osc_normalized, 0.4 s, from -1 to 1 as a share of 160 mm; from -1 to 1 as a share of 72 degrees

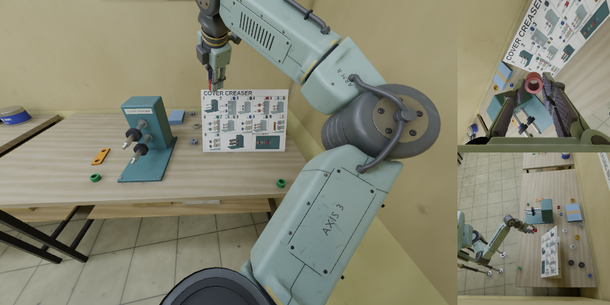R 793 -77 357, 57 0 -82, -74 -42 -52, 32. Base. Head -12 40. Camera 239 -17 505, 75 -15 -64, -20 -98 0

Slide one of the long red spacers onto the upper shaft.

[0.000, 0.000, 0.000, 0.000, 0.000, 0.000, 0.64, -0.513, 0.133, 0.027, 0.000, 0.000]
